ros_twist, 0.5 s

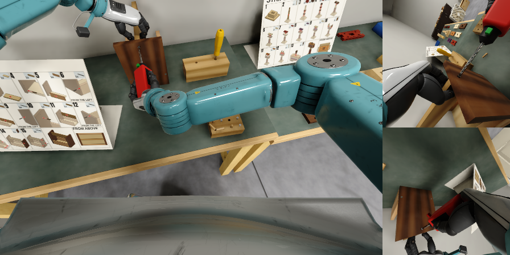R 480 139 994, 97 23 -2, -18 68 -71, 34, tips 21 22 124, 15 71 124, 2 69 124. L 668 185 1000, 33 -2 -94, -22 97 -10, 11, tips 15 -34 123, 20 -60 124, 4 -61 124. Base. Head 0 62. Camera 124 -1 1363, 47 0 -88, 0 -100 0

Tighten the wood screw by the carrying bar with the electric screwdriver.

right_twist: {linear: {x: 0.008, y: 0.001, z: 0.001}, angular: {x: 0.00, y: 0.00, z: 0.00}}
right_gripper: {position: 0.020}
right_thumb: {thumb_x: -0.007, thumb_y: 0.002, thumb_z: -0.003}
right_index: {index_x: 0.001, index_y: -0.001, index_z: 0.001}
right_middle: {middle_x: 0.001, middle_y: 0.002, middle_z: 0.002}
left_twist: {linear: {x: 0.000, y: -0.003, z: -0.001}, angular: {x: 0.02, y: 0.01, z: 0.00}}
left_gripper: {position: 0.000}
left_thumb: {thumb_x: -0.002, thumb_y: -0.001, thumb_z: 0.000}
left_index: {index_x: 0.000, index_y: 0.000, index_z: 0.000}
left_middle: {middle_x: 0.000, middle_y: 0.000, middle_z: 0.000}
cmd_vel: {linear: {x: 0.000, y: 0.000}, angular: {z: 0.000}}
head: {pan: 0.00, tilt: 0.00}
